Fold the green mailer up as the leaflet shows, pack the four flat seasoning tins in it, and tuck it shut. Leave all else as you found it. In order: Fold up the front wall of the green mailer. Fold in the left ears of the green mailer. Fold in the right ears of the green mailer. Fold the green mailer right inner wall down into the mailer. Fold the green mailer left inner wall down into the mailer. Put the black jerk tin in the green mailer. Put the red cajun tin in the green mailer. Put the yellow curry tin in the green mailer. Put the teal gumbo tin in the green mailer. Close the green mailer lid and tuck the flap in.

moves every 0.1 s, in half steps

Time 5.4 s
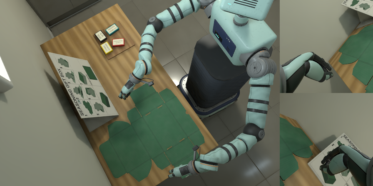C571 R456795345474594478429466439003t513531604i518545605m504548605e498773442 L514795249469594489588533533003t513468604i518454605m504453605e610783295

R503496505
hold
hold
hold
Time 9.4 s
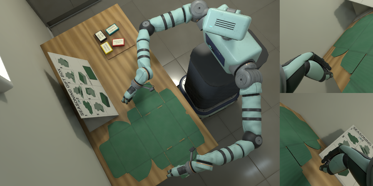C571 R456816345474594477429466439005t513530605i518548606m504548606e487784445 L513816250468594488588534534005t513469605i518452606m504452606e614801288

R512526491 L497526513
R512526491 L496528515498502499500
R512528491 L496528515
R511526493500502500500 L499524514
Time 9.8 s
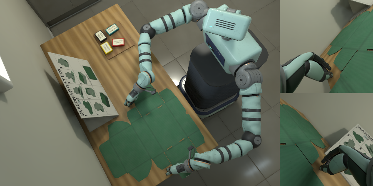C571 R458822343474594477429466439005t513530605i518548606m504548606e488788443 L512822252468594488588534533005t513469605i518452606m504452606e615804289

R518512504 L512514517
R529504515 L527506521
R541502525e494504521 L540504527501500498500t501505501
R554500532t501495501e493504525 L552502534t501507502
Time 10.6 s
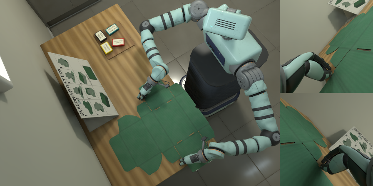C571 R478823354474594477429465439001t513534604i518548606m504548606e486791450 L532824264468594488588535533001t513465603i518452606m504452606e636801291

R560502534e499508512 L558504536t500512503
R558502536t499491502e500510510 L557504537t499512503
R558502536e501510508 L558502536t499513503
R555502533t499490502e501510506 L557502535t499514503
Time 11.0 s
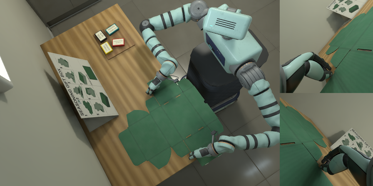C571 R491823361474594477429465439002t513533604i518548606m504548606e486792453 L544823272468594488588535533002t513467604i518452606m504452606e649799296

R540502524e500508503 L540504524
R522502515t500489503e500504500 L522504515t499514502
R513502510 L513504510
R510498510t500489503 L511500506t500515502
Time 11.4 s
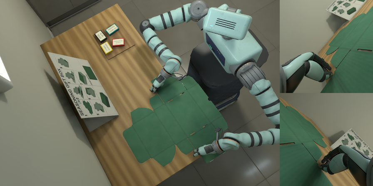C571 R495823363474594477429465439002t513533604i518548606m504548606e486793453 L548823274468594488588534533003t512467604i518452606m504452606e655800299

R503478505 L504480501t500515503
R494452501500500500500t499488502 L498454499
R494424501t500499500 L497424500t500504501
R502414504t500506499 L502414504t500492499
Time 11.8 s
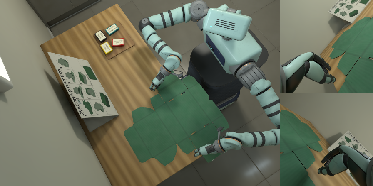C571 R495812363474594477429466439012t512523606i518548606m504548606e485788453 L548812274468594488588534533016t512481606i518452606m504452606e655794298

R503442505t500508498 L503442505t500489498
R502478504 Lt500490498
hold
hold
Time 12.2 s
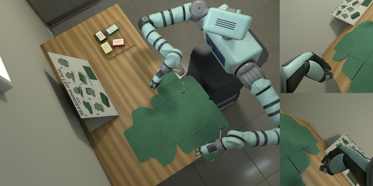C571 R495807364474594477429466439005t513530605i518548606m504548606e485783452 L549808274468594488588534533006t513470605i518452606m504452606e654790297

hold
B496506501
B489516503
B481526505
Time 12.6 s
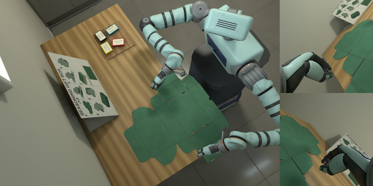C571 R499807361475594477429466439005t513530604i518548606m504548606e489783450 L553808272469594487588533533005t513469604i518452606m504452606e658791296

R514494496 B474535507
B469542509
B466547510
B464549510
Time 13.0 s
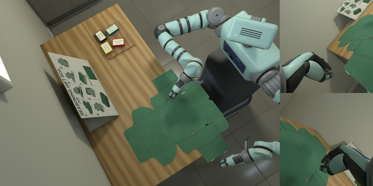C571 R524807347475594476431465437005t513530604i518548606m504548606e508783437 L580808259469594487587534536005t513469604i518452606m504452606e682791287

B465548510
B468545510
B471540509
B477532507
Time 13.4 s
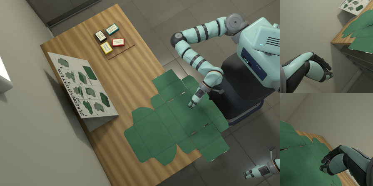C571 R547807333475594476432466435005t513530604i518548606m504548606e529783423 L606808247469594486586534538005t513469604i518452606m504452606e707790278

B484523504
B492512502
hold
hold
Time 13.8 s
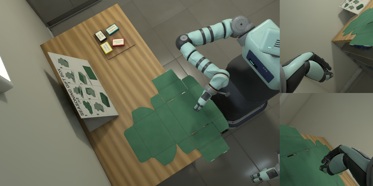C571 R552807331476594476433466435005t513530604i518548606m504548606e536784419 L611808245469594486586534539005t513469604i518452606m504452606e715790275

hold
hold
hold
hold
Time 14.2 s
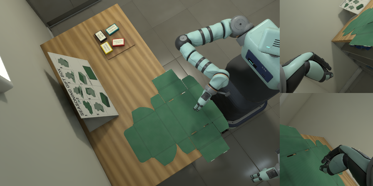C571 R552807331476594476433465434005t513530604i518548606m504548606e536783418 L612808245469594486586534539005t513469604i518452606m504452606e715791275

hold
R499498504
Lt505498500i500495501m500499500
Lt524488496i502475501m500490504
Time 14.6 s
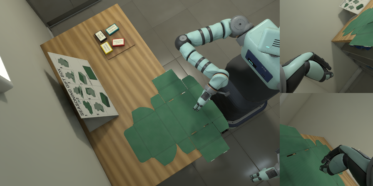C571 R552807331476594476433466435005t513530604i518548606m504548606e536783418 L611808245469594486586534539006t515468604i518449606m503452606e715790275

Lt538474485i504448492m499459503
Lt536462472i504441480m500435492
Lt517457464i503453476m500437480
Lt498465469i501475481m501460480
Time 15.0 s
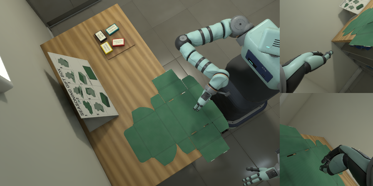C571 R552807331476594476433466434005t513530604i518548606m504548606e536783418 L611808245469594486586534539030t557428574i522386588m503385598e715790275

Lt491479482
Lt495492492i500496495m500492492
Lt496496498m500495494
Rt505502500i500505501m500501500 Lt497499500
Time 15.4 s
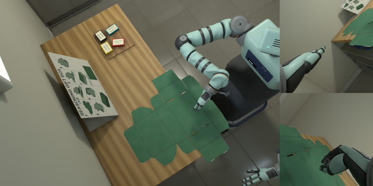C571 R552807331476594476433466434005t513530604i518548606m504548606e536783418 L611808245469594486586534539025t549413562i522380581m503373587e715790275

Rt524512496i502526501m500510504
Rt538526485i503553492m499542503 Lt499500500
Rt536538472i504559481m500565492 Lt499499500
Rt517543464i503546477m500563480
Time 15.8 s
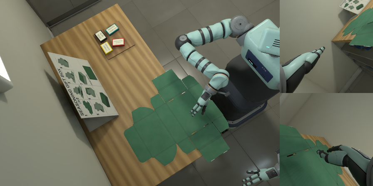C571 R552807331476594476433466434029t554559587i521603597m503598607e536783418 L611808245469594486586534539025t547413562i522380581m503372585e715790275

Rt496536469i502525481m501540480
Rt491521481m501516488 Lt501500500
Rt493510491i500504495m500508492
Rt497503498m500505494
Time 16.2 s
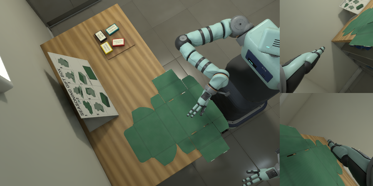C571 R552807331476594476433466434023t548587562i523620582m504626589e536783418 L611808245469594486586534539025t548413562i522380581m503372585e715790275

R479504514500492500500t498502499 L491502528500508500500t498499500
R443514534500482500500t498500501 L475512567500520497500t497499500
R420520546500474500500t499500501 L464518594499526494500
R415522550500472500500 L461518601499528494500t499500500
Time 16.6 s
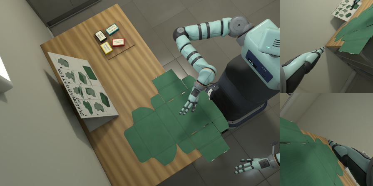C571 R539811338480594473443466425024t547587562i522620581m504628586e534787433 L605811260470595490591532525024t545412562i522380581m503372585e713789274

R416520548500472500500 L465520600501530496500t501501500
R420518546501474498500 L470522596502530497500
R420518546501474498500 L470522596502530497500
R419520548500472500500e507496539 L469522598501530496500t501500500e450472476
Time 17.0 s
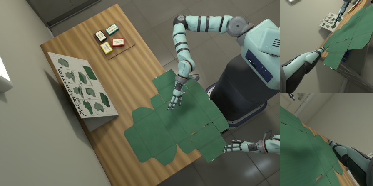C571 R521816348486595471460468414024t547587563i522620581m504628586e535787453 L598817281472596497596528504025t546413562i522380581m503372585e707782270

R418524550500472500500t501500500e510484546 L467522596501528496500e440502473
R416524548500472500500e508484532 L464522597502528497500e430544473
R416518546500474500500e506502512 L465520600501530496500e417572476
R417520544500474500500t498501500 L466520598501530496500
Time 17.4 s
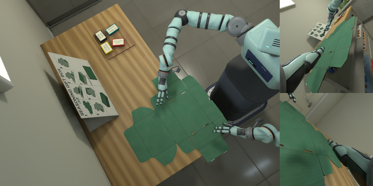C571 R502822358493595469478469408025t548587562i522620581m504628586e537785461 L591823303476597502596524484025t547413562i522380581m503372585e692789265

R418522542500472500500t497501500 L464518597500530497500
R418524542502472501500 L460522599501530496500
R417524544502472501500t499500500 L460520599502530497500
R418522545500472500500t501499500 L463518596502530497500
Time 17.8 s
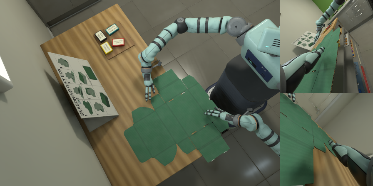C571 R484828368500595469498469405024t545588562i522620581m504628586e536794454 L582828324480598508590522463025t547413562i522380581m503372585e670804264

R447514532500480500500 L474512569500522497500
R482504514 L491502531
Rt501500500 L501496508502502501500
hold
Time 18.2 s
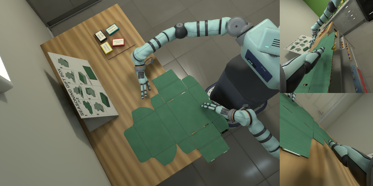C571 R479829371502595469504469405025t547587562i522620581m504628586e535795446 L580829331481598509588521457025t547413562i522380581m503372585e660808267

R506496499502500501500
R503498500
L501498498
L502498497
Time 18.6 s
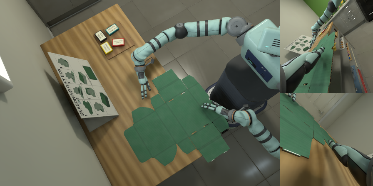C571 R479829371502595469504469405024t547587562i522620581m504628586e535795446 L580830330481598509588521457025t547413562i522380581m503372585e660808267

hold
hold
hold
R503504500 L502508501
R504512501 L502518501
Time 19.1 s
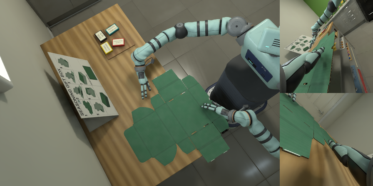C571 R479829371502595469504469405024t547587562i522620581m504628586e535795446 L580830330481598509588521457025t547413562i522380581m503372585e661809267

R503514502 L503522500
R502514501 L503524500
R502516501 L502524501m500501501
R502514497 L502524501m500501501
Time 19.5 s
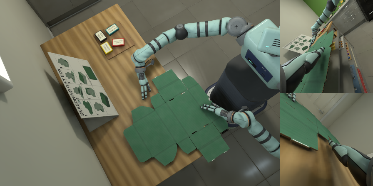C571 R479833371502595469505469405024t547587562i522620581m504628586e536797445 L580835330481598509588521457026t547413562i522380581m503370583e663812268

R505506474 L502514501m500503504
R510500449 Lm501503505
R511494440
R513494441 Lm501503504
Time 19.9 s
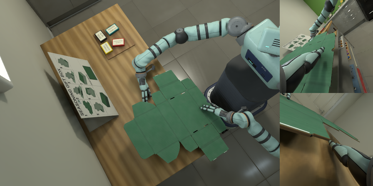C571 R480835362502595469505469405024t547587562i522620581m504628586e536798438 L580838330481598509588522457026t547413562i522380581m503370584e663814269

R512494443 Lm501502502
R508496448 L500496503m501502502
R506498469 L497478508500492500500m500502502
R505496491 L489458511500484500500m500501500
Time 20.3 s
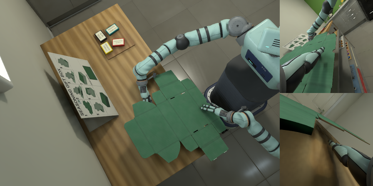C571 R481835351502595469504469405024t547587562i522620581m504628586e536797428 L580837330480598509588522458024t547413562i522380581m504373588e662813269

L472454513500478500500
Rm500499501 L456460514500474500500
L440470511500470503500m500497496e422510525
L430482508499466504500e422518535
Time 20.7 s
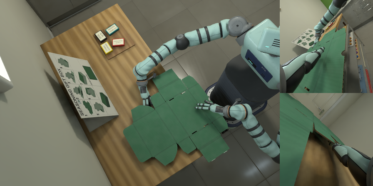C571 R481835351502595469504469405024t547587562i522620581m504628586e536797428 L570828333478597505595522477023t547413562i522380581m504375590e648813272

Rm500500501 L425488505499466504500
L427492506501466506500
Rm500501499 L438506504499470507500
L452520503498478506500
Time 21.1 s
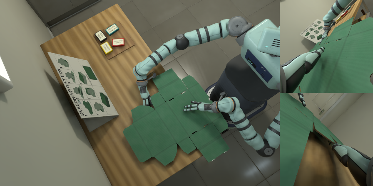C571 R481835351502595469504469405024t547587562i522620581m504628587e536797428 L553828334475597500597525501023t547413562i522380581m504374590e633816280

L475532503499486504500
L493538502
Rm500501499 L499540502500498503500
L499540502m499498498
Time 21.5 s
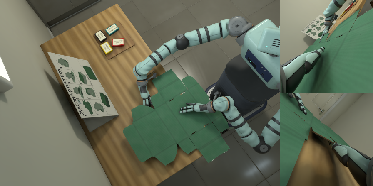C571 R481835351502595469504469405024t547587563i522620582m503628586e536797428 L549835334472596498596528508025t547413562i522380581m504371585e633821284

Rm500501499 L500528500i500501501
R503496500 Li501501501m500502502
Ri501501499 Li501501502m500502502
Li501502504m500503504
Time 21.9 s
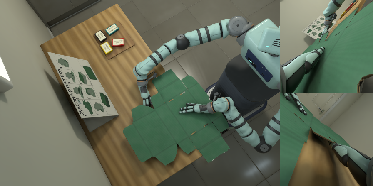C571 R481835351502595469504469405024t546587563i522620582m503629585e536797428 L549837334469595498595531508029t547413562i522376576m503366580e634823285

R503490500497498500500 Lm500504504
R504468495486494499500 Li501504506m500505505
R506446492474490497500 Li501505507m501505505
R514444496470488496500t501500499 Lm501506506
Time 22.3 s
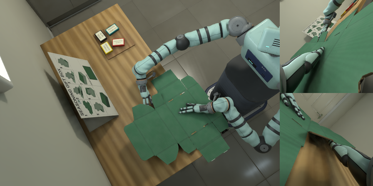C571 R481830349504592460508460409025t546587563i523620583m503629585e536797427 L549837334469595498595531508029t547413562i522376577m503366580e634823285

R522452505470484496500i500502498 Li501506507m501506506
R530452516478480498500e503516510 Li501506507m501506505
R539446525488478496500e502516514 Li501506507
R546448532496474492500i502504495e501506508 Li501507508m501505504
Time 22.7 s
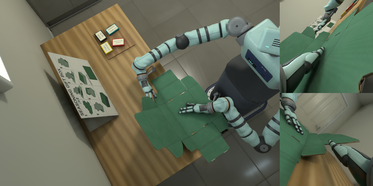C571 R488819352513584448519446418024t547587562i521619583m503629585e536800431 L549837334469595498595531508028t547413562i522377578m503367580e634823285

R550456534504472488500i503503495e501500498 Li501508508m501506505
R554464535508472486500e501500498 Li501508508m501506506
R556474536510474485500i504502496e502504504 Li501509509m501507507
R557482537514478486500i504501498e503508512 Li501509509
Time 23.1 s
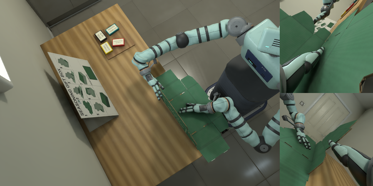C571 R499812360530584456529448420025t547587562i521621580m503629585e537802434 L549837334469595498595531508027t547413562i522377579m504369580e634823285

R559488539519480492500i504502497 Li501509508m501507508
R559498541520482500500i504502497 Li501509508m501507508
R558508543519486505500i504502497 Li501509507m501507509
R556520542516490505500t499500500i504501499 Li501508507m501508510
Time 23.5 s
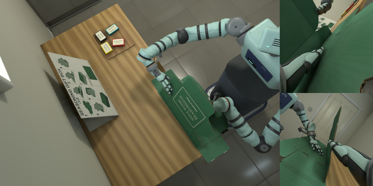C571 R512812370535589473538459417027t548587562i522624576m503629585e538804444 L549837334469595498595531508027t547413562i523378578m504369581e634823285

R550528537513492506500i504499502 L503512500499500492500i501509507
R531518522508494503500 Li500509508m500508510
Rt498501500 L501512498i500509509m500509510
Ri504497504 Lm500509511
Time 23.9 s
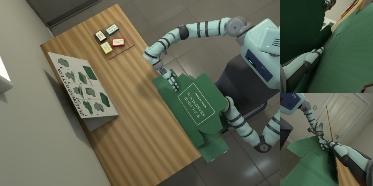C571 R518816375534592479542466416028t547587563i522625575m503629585e540807451 L549837334468595497594532509026t547413562i523379578m505369582e634823285

Ri504497505 Li499508510m499509511
R503498500i504496505 Li499509510m499509511
Ri504495506 Lm499510511
Ri505494507 Lm499511512
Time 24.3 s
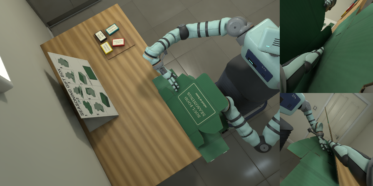C571 R519816375534592479542465416027t546587563i522624577m503629585e540807451 L549837335468595497594532508026t547413562i523379580m504369583e634823285

Rt498502499i504493508 Li499510510m499512512
Ri504493508 Li499510511
Rt499501498i504493508 Lm499512512
R500498500502498501500t500501498i504492508
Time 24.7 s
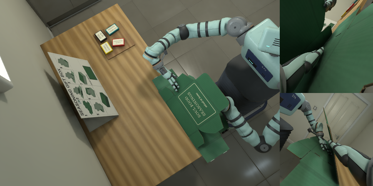C571 R519816375534592479542465416026t547587563i523622579m503629585e540807451 L549836335468595497594533508026t547413562i523379581m504370584e634823285

Rt499501499i504492508 Li499509509m499512512
Rt499501499
R500500500i503492508
hold
Ri503492509
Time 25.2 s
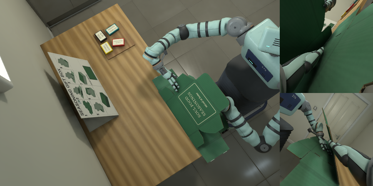C571 R519816375534592479542466416025t547587563i523621580m503629585e539807451 L549836335467595497594533508026t547413562i522379581m504370584e634823285

hold
Ri503491509 Lm499513512
hold
Ri502491509 Lm499513513
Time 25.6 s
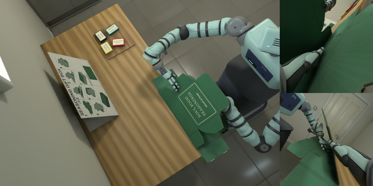C571 R519816375534592479542465416025t547587563i523621581m503629585e539807451 L549836335467595497594533508025t547413562i522379581m504370585e634823285

R500500500i502492508 Lm499514513
Rt498502498i502491508
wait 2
Ri502491509
Rt498501499 Lm499514513
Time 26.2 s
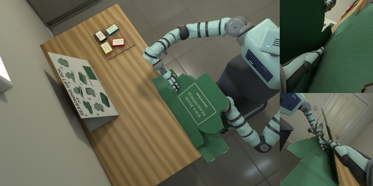C571 R519816375534592479542465416025t547588562i523621581m503629585e539807451 L549836335467594497594533508025t547413562i522380581m504371585e634823285

hold
R495498496500500500500 Lm499515513
R475484483494502498500
R452470467488504496500i502491509
R445474457485508493500i501493507
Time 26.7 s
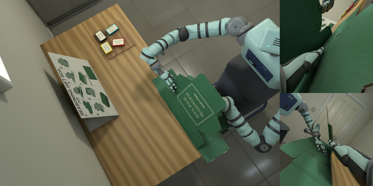C571 R514812371536590474540460418023t547587562i524617585m503629585e538805445 L549836335468595497594533508025t547413562i522380582m503371585e634823285

R448484454484512495500t497501500i500494505 Lm500515514
R451494456483514499500i499495504
R456500463485514503500t497501501i499497503
R461504469488516509500t500500501i499499501
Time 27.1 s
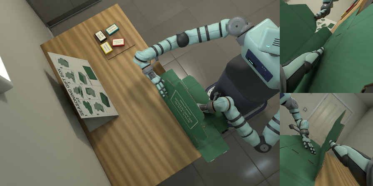C571 R502810362535585460532449420019t545588562i523611590m503629585e537802434 L549836335467594497594533508025t547413562i522380582m504371585e634823285

R464508472490516510500t502499501i499502499
R467510474491516511500t501499500i500504496
R470514476494516511500t501499500i500506494
R470516479496516512500i500506494 Li500508508m500516514
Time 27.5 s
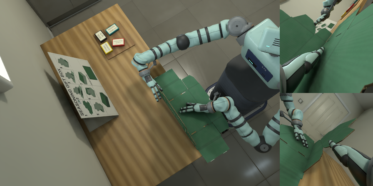C571 R495813356524584451526446420021t546588562i523615587m503629585e537802430 L549836335467594497594533508025t547413562i522380582m504371585e634823285

R470516486494516511500i500506494 L502514497
R462508526497512508500 L507492498501502488500
R460498567 L512468497501504488500
R479482588505502504500 L523452493500510490500i499506506m499514512
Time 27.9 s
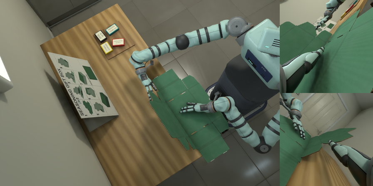C571 R486815361516584448523445419025t547587562i523620582m503629585e537801432 L550833334470595498595530507018t547413562i522386588m504379593e633821284

R502474585511502506500 L534450489499514494500i500497497m499510508
R510480551508500503500 L526464493500510497500i500495495m500493495
R509490517 L512486497501504498500i500495495m500487489
Li500495495m500486487
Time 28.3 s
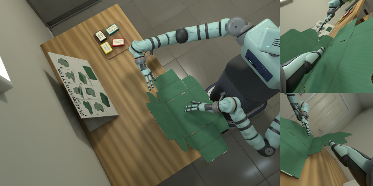C571 R486812374514586452523450417025t547587562i523620582m503629585e537802442 L555826333471596500596529500019t547413562i522383585m503379594e635816279

hold
hold
Li500499499
R506496499 Li500501500
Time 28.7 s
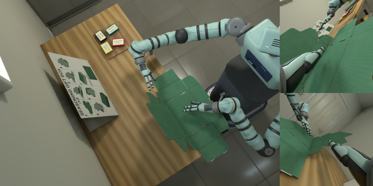C571 R486812373514586452523450417025t547587562i523620582m503629585e537802442 L554826333472596500596528500025t547413562i522379581m503372586e635816279

R507496498 L504498501
L504498501i500500499
Li500499499
hold
hold
